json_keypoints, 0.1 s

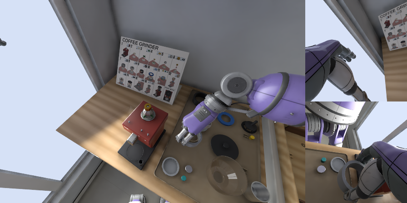R 259 -136 158, 1 0 -100, -52 85 0, 68, tips 15 5 124, 23 88 126, 6 88 125, -10 42 57. L 356 449 416, 9 0 -100, -100 0 -9, 96, tips 15 12 123, 21 -106 124, 4 -106 125, -13 -107 122. Base. Head 1 51. Camera 76 2 580, 63 1 -78, 2 -100 0
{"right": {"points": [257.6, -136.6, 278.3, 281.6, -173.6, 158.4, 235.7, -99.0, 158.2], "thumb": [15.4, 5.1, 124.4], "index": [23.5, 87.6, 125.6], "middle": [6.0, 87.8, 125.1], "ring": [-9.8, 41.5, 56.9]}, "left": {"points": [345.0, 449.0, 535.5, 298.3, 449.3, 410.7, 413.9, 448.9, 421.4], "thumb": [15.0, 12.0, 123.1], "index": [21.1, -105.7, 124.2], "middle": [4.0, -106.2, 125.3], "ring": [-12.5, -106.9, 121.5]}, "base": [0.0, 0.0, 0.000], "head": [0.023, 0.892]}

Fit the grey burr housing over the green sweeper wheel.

{"right": {"points": [272.9, -110.0, 326.0, 291.6, -141.3, 206.0, 255.1, -78.2, 206.0], "thumb": [15.9, 22.6, 123.5], "index": [22.7, 79.2, 125.6], "middle": [6.0, 77.4, 124.0], "ring": [-9.7, 41.4, 56.9]}, "left": {"points": [345.2, 449.2, 535.0, 298.5, 449.4, 410.2, 414.0, 449.1, 420.9]}}
